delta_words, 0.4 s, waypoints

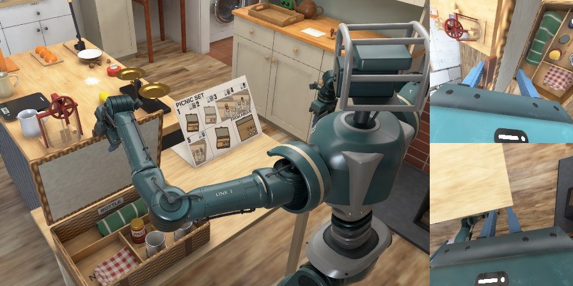R 428 869 1304, -6 100 7, 78 1 63, 24. L -317 680 940, -39 79 47, 50 61 -61, 69. Base. Camera 1102, 1 60 80, 100 -1 0

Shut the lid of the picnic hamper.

L right 55 down 25 near 68 tipnear 1 tipright 2 close 1 B500500500
